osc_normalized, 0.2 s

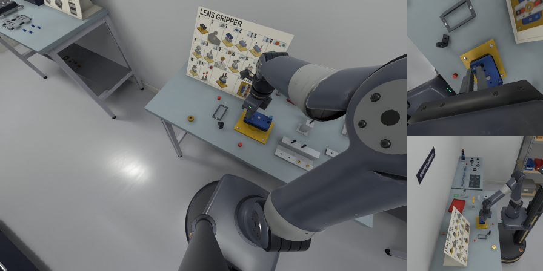R 386 197 103, 1 0 -100, 98 -17 1, 10. Base. Head 30 64. Camera -7 185 611, 38 22 -90, 50 -87 0

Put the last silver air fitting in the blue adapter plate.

[-0.002, -0.001, -0.039, 0.000, 0.000, 0.000, 1.00, 0.000, 0.000, 0.000, 0.000, 0.000]
